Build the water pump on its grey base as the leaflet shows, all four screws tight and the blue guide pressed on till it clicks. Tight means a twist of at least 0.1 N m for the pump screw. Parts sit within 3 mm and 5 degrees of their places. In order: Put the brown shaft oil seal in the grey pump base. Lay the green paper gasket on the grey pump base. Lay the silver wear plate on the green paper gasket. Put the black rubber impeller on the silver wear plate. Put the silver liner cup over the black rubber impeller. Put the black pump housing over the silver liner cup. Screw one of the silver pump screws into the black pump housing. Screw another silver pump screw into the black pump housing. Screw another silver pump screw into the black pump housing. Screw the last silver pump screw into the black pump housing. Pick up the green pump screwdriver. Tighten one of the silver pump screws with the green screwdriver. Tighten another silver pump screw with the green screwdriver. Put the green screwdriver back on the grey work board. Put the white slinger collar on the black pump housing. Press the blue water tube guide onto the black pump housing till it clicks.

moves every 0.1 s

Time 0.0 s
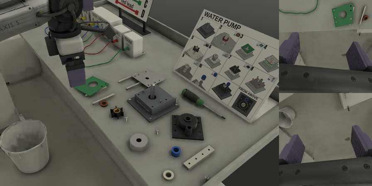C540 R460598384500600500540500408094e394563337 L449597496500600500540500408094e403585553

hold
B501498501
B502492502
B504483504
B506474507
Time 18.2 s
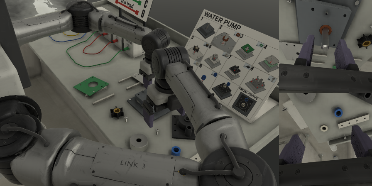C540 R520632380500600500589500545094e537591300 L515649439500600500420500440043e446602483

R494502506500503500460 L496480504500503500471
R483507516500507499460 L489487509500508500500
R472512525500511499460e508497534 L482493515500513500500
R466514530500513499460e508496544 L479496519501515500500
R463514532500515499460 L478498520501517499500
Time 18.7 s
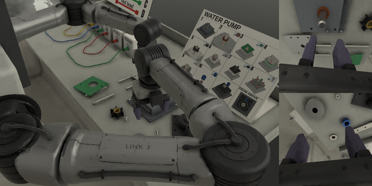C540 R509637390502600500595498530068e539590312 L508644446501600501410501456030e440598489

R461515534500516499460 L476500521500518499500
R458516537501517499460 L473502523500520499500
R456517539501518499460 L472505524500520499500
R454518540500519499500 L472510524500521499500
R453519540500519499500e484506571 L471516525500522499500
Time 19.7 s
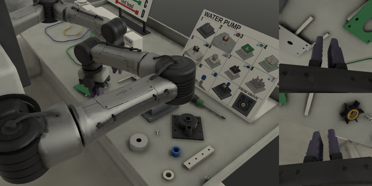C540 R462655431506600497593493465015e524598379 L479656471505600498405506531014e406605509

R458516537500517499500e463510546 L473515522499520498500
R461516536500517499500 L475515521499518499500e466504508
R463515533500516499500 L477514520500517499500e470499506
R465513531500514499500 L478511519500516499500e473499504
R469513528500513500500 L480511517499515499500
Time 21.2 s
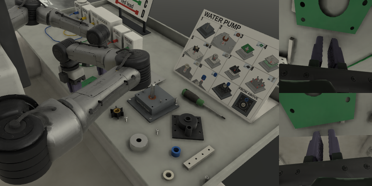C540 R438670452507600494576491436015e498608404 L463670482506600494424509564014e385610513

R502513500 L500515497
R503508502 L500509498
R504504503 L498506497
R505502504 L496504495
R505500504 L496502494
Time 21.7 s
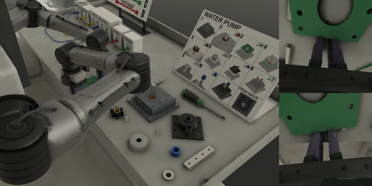C540 R439673453506600494577491436015e497611404 L463673482507600495424509564014e385612513

R506500505 L495502494500500500500
hold
hold
R508489503503499501500 L496492494499499504500
R512479501505495503500 L497481494501495505500
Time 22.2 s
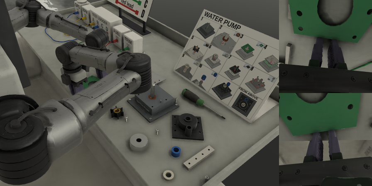C540 R440670452504600494578493438015e498611403 L463671481506600497422507563014e385612513

R526474496505486502500 L502475495501486505500
R538477491504477501500 L504478494500477504500
R547479488503470500500 L505481491498470503500e510490500
R551480488502466500500 L506482489498466502500
R552480491502465500500 L506481486498465502500
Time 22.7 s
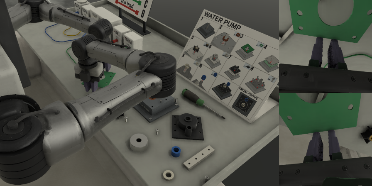C540 R459660445502600497598498480015e514603391 L466660481503600502402503519014e390606513

R552480494502465501500 L506481483497465501500
R551480497503465501500 L507481480497466501500
R550480499503465501500e521484470 L508482478497466501500
R548480501503464501500 L510481475497465501500
R546480504502464501500 L511481473497465500500e521490496
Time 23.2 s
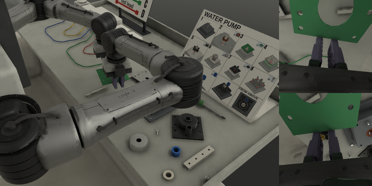C540 R485650441501600498591500541015e527596374 L470651474500600503409501458014e396604512

R543482506502464501500 L512482471497465500500
R541484507502464501500 L514484469497465499500
R538487509503464502500 L517487467497465499500
R535491510502464502500 L520491466498465499500
R532495511502464502500e502500496 L523494466498465498500
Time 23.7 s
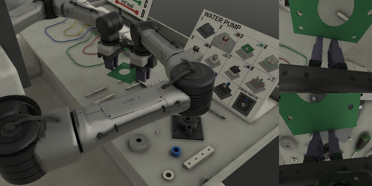C540 R508644442501600498549501587015e532595366 L476645461498600502451501413014e409600508

R529498512502464501500e500498500 L525496465498465497500
R526500513502463502500 L528497465498464497500
R523501512501463502500 L531498466499464498500
R519501512501464502500 L534497467499464498500
R517501511501464502500 L536498468500464497500
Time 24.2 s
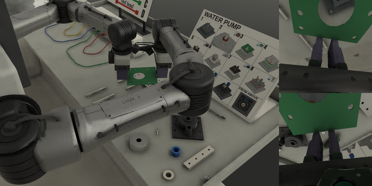C540 R524644448501600499489501599015e531595366 L488645444497600500512501401014e426601500

R513503510500463502500 L539499469500464496500e537498474
R511505508500464502500 L540501471500465497500e535497473
R507507506500469502500 L537503478500470497500e528500476
R502507503499477502500 L531503486501477497500
R497505501499487502500 L520501495501486497500
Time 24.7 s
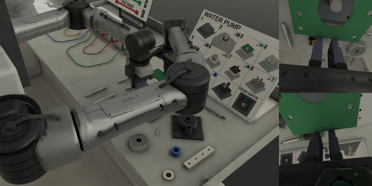C540 R532645452502600501442500582015e530597369 L502647430497600499557501418014e443601487

hold
hold
L506498506
R493503497
R492508498498498502500 L506501506501499497500
R492514498 L506505506501498496500
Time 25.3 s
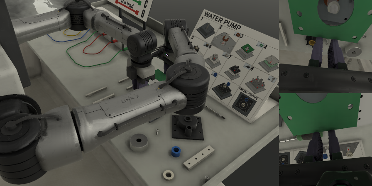C540 R532647452502600501441501580015e530598370 L503647430498600499559500419014e444602486

R492519498 L505512506
R492522498498499502500 L505517506501499497500
R492527498e499511501 L506524507
R492529498 L506527507e499513500
R493525497 L506523506
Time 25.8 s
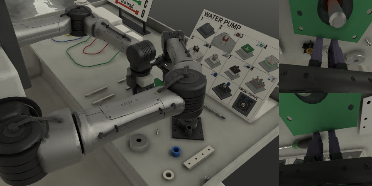C540 R532658452502600500440501580015e529603371 L502658430499600498560499420014e443609486

R493517497 L506513506
R493515497 L506512507
R492513497 L505509506
L506505506
hold
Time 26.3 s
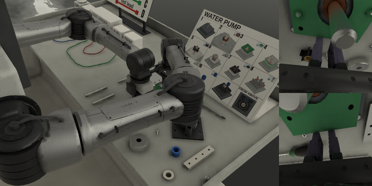C540 R532664452502600501440501580015e529606371 L502664430499600498560499420014e443611486

hold
hold
R497498501 L501496503
R502493504 L497491500
R505481505 L495480498
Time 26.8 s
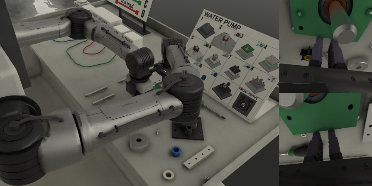C540 R532663453501600500439501580015e528606372 L502662430500600499560499420014e443610486

R506473505499502501500 L494473499500501499486
R506481506499509500500 L493481512499509499500
R506496508499518499500 L491497528499518500500
R505505508498524499500 L490505540499524500500
R506506508498528499500 L491506546499528499500e470500523
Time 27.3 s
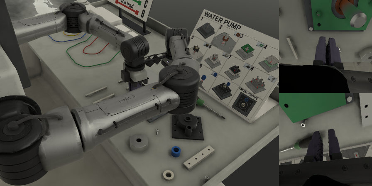C540 R535657456501600497458503591015e526604376 L498656439501600497542497409001e435607493

R504507509498531499500 L493506551498531499500e469500522
R502507510498533499500 L494507555498533500500e471500519
R498508509498534500500 L496509557498534500500e474501516
R496507509498534500500 L499508558498535500500
R493507510497534500500 L503507558498535500500
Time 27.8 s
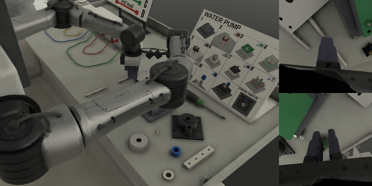C540 R536660460499600494509506599015e520606384 L496660464500600494491494401000e421608502

R490506511497533501500 L505507555498534501500
R488507511498532501500 L507507551498532501500
R487507511498530501500e487503512 L509506546498530501500
R487506511498527501500e487501512 L510505541499527501500
R488504511499522501500 L509505534500523501500
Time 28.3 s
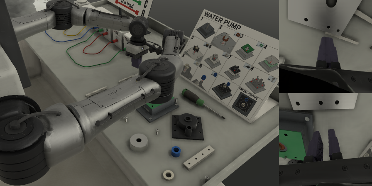C540 R530664466493599492565511576015e513608392 L499663493493599491436489424000e421609502

R492502507499514500500 L506503520500514500500
R497501502500505500500 L503501506500506500500
R500500500
hold
hold
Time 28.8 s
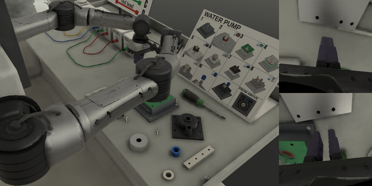C540 R528665468491599492573512567015e511609393 L501664498491599492427488433000e423609501

hold
hold
hold
hold
R497511501500500499500 L500510498501500499500
R494520501501500498500 L500520496
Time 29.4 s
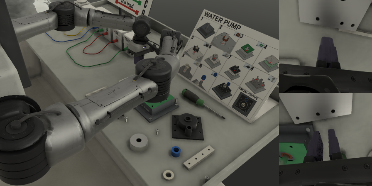C540 R527667469492599492573511567015e511610393 L501666497492599493427490433000e423610501

R493522499 L499522495501500499500e499507499
R496514499 L500516496
R498509501 L502508498
R497506503 L502506497
R495503504 L503503495
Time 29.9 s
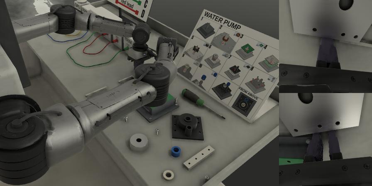C540 R525673469493600493573510567015e510614393 L501673496493600494427490432000e424613500

R494500505 L504501493
R493500505 L505500493
hold
hold
hold
R492488505503500500500 L504488492500501497500
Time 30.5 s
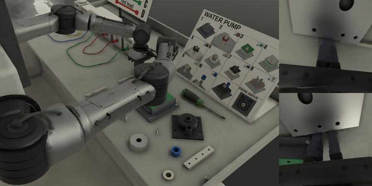C540 R525673469494600492574510567015e510614394 L501673496492600495427490432000e424613500

R492476505504500499500 L504477492501501496500
R494467504504500498500 L506468492501501495500
R494466501504500498500 L507466489501501496500
R494464491504501499500 L507464479501502496500
R495463481504501500500e526475471 L508462469500503496500e505480499
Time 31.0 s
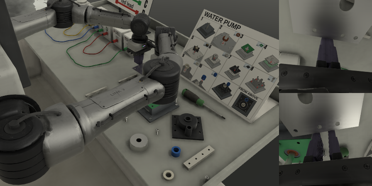C540 R525659466499600496575503566015e518606387 L501659493496600500426497432000e422606502

R496463472503502500500 L509463460500503496500
R496467467503502500500 L510467455500503497500
R496477461503502501500 L510478450499504498500
R496487457502503501500 L511488446498505498500
R496495455502503502500 L511496444498505498500
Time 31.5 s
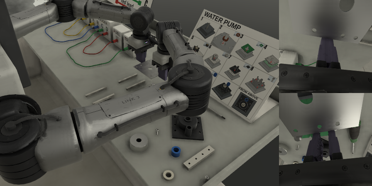C540 R527646446502600498578500563015e532597365 L504646474499600502423500436000e427600499

R496499456502503502500e517498455 L510499445498505499500e523497486
R496500462502502502500e513499461 L510500451498504499500
R496500473501502502500e508499472 L509499460498503498500
R494499487 L506499474
hold
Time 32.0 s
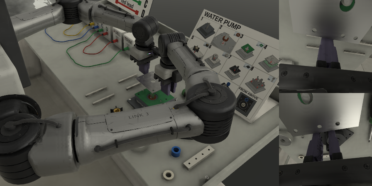C540 R528647427502600498581500559015e538596347 L506647456499600503420501439000e435599494

hold
hold
hold
R495503506503498501500 L504503491
R495508506504498500500 L504507491499500497500
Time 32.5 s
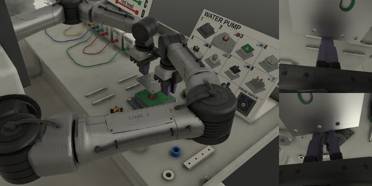C540 R528647426502600498581500559015e538596346 L506647456499600502420501439000e435599494

R495513506 L504513491
R494516506 L504516492
R494522507 L504522492
R494526506 L504526492
R494523506 L504523492
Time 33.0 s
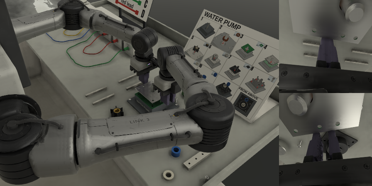C540 R528658426503600499580499560015e538602346 L506657456500600503421502439000e435605493

R494516506 L504516492
R494510506 L504511492
R494508506 L504509492
R494505507
hold
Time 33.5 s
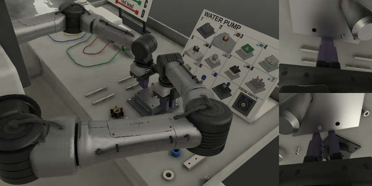C540 R528664426503600499580498560015e538606347 L506663456500600503421502439000e435608493

hold
L504500492
R494498506 L504500493
R497497502 L501497497
R500494498 L497493500
R503484496e502490493 L491482497498503499500
R506474492e503484489 L484476490499506500540
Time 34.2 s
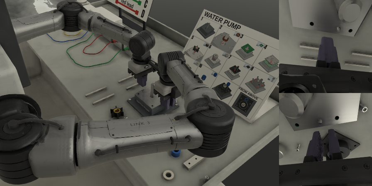C540 R528662425502600501580498560015e539604345 L505660455501600502420502440000e433607494

R511473480e505482478 L475486472499513500540
R517480466499500501500 L466503454499518500540
R520485456 L460512444499521501540e504505497
R521489456 L461512446500521501540e509504493
R518492464 L468510456500517501540
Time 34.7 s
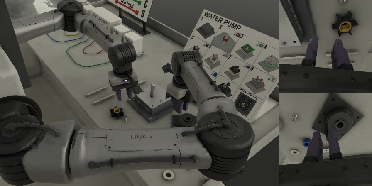C540 R538651407501600500580499560015e541598327 L486660431501600501405502470033e434607495

R513495474499500501500 L477508468500513501537
R507497486 L487505483500507501500
hold
hold
hold
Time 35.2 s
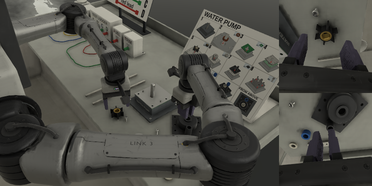C540 R540650402500600500580500560015e541598320 L482662425501600501402501478066e436608492

L500509500499501501500
L500518500
L500520500499501501500
L500515499
L500512499
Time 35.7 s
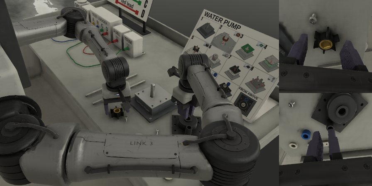C540 R540650402500600499580500560015e541598321 L482669425499600499402499480066e436613492

L500511500
L500507500
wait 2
L500500500500500500460
L500500500500500500460
L500500500500500500460
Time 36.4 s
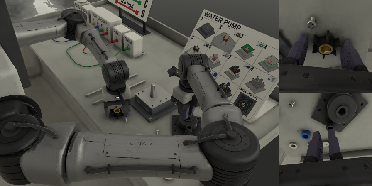C540 R540650402500600499580500560015e541598321 L482672425499600499402499480066e436615492

hold
L500500500500500500460
L500500500500500500460
L500500500500500500490
L500500500500500500490
L500500500500500500490
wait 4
